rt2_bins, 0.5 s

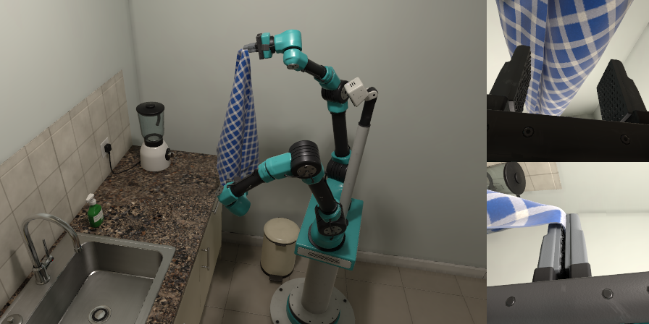R 508 70 1675, 96 18 -23, 23 4 97, 2. L 468 247 1135, 39 -92 2, 92 39 1, 65. Camera 13 1561 2135, 26 -80 -55, -94 -34 5

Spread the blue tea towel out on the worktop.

0 128 128 128 128 128 128 255 130 99 103 146 136 66 158
